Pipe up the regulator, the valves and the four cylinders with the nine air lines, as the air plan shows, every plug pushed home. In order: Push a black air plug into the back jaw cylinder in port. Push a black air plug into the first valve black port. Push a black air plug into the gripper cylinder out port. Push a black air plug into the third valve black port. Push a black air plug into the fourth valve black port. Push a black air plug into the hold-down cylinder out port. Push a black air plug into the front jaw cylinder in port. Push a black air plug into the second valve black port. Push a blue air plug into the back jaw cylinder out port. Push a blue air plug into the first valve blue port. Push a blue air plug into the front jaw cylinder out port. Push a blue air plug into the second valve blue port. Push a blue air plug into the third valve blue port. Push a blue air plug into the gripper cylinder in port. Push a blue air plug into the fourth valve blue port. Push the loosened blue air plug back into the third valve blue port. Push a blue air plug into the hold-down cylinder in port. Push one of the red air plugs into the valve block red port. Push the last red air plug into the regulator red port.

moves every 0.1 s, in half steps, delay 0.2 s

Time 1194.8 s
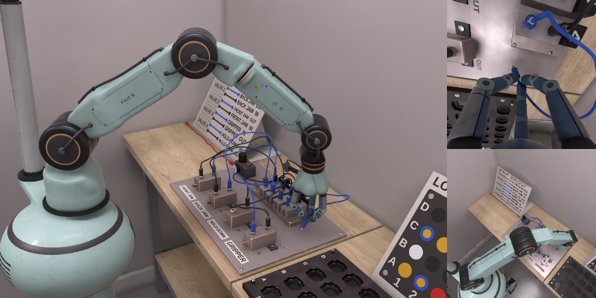C526 R555669500503600505599496513006t500485647i507504646m492505647e482557500

Rt500507499
hold
Rt500506500
Rt500508499
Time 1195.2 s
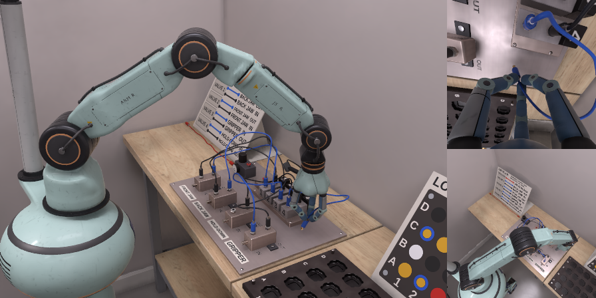C526 R555669500503600505599496513003t500488647i507504646m492505647e482557500

Rt500510499
Rt500511498
Rt500508497m502494498
Rt500505496m503490496
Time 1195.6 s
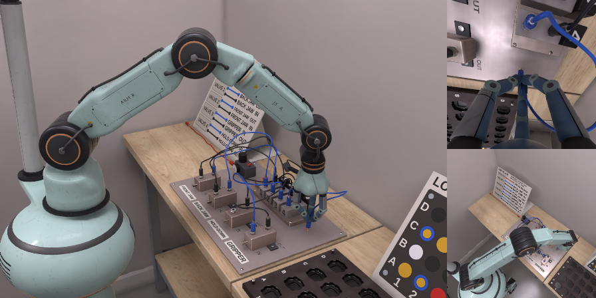C526 R555669500503600505599496513001t500494648i507505646m492508648e482557500

Rt500500496m503485494
Rt500496497m505483493
Rt500496496m506483492
Rt500500496m507484493
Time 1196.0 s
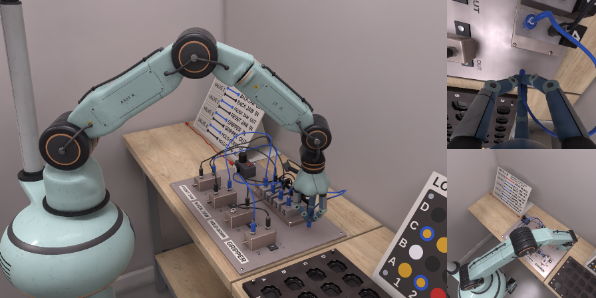C526 R555669500503600505599496513002t500490647i507504646m492504646e482557500

Rt500506497m507488494
Rt500511499m508494496
hold
hold
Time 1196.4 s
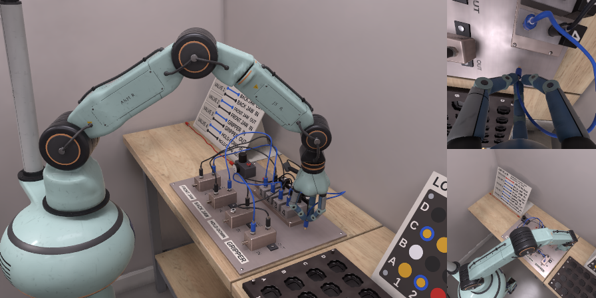C526 R555669500503600505599496513004t500486646i507504646m492499646e482557500

hold
hold
Rm501503498
Rt500509498m500505498
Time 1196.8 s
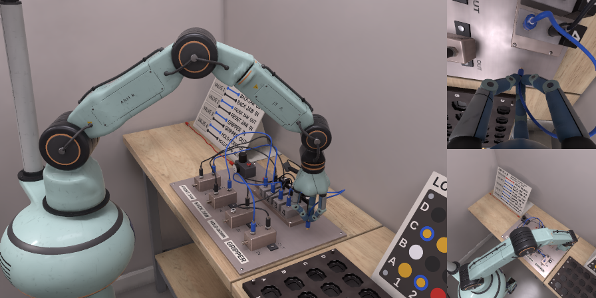C526 R555669500503600505599496513002t500489648i507504646m493503647e482557500

Rm500506498
Rt500506499m502501498
Rm503496498
Ri499498500m502494499
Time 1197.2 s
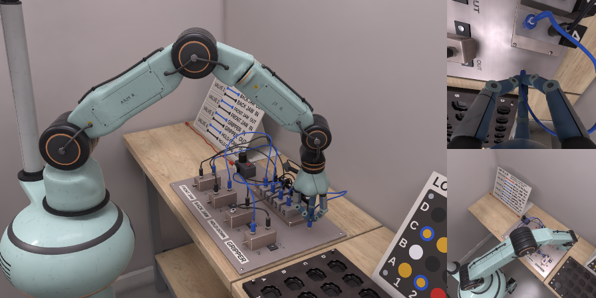C526 R555669500503600505599496513002t500495647i507505647m492510646e482557500

hold
hold
R500498500
R500496502
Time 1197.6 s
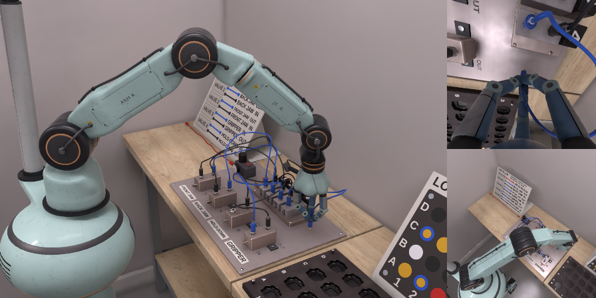C526 R555669500503600505599496513001t500495647i508504647m492509647e482557500

R500490500
R500484500
R498476500500498500500
R496472500
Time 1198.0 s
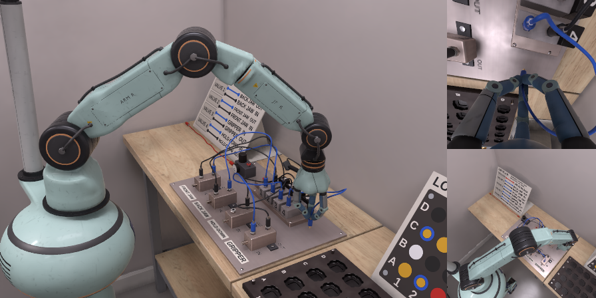C526 R555667500503600505599496513001t500495647i508504647m492509647e482556500

R494466501
R494462501500498502500
R492458501500496500500
R490458501498494500500
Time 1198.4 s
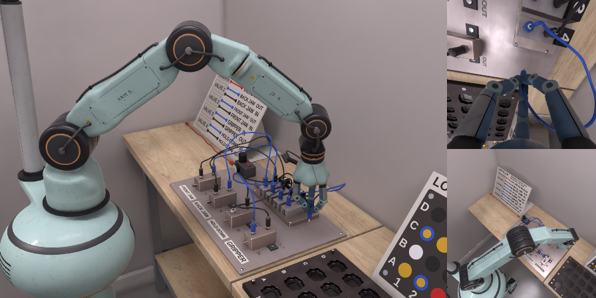C526 R554660500503600505599497515001t500495647i508504647m492509647e479552500

R488454501498494500500
R488454501498494500500
R486458500498494500500
R484462500500494502500
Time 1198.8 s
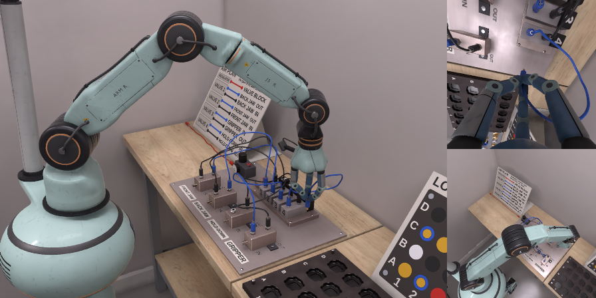C526 R552650500503600504598496519001t500495647i508504647m492509647e474546500

R482460502500494502500
R480460502498494500500
R476458503498494500500
R474460503498494500500
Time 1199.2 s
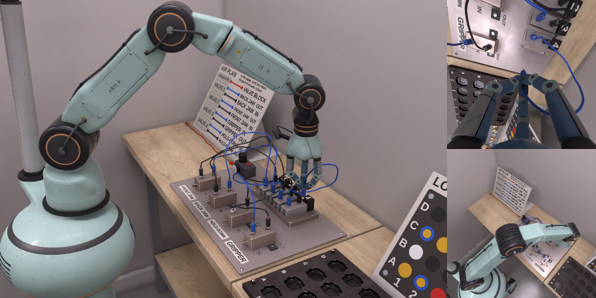C526 R548642500503600504597497524001t500495647i507504647m492509647e469540501

R476462503498492500500
R474466503498492500500
R470466503498492500500
R468468504498492502500
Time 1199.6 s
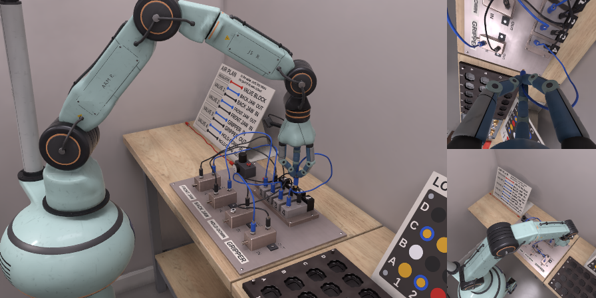C526 R542634501503600503596497529001t500495647i507504647m492509647e462534501

R466470506498490502500
R464472506498490500500
R463472508498490500500
R463472508498492500500
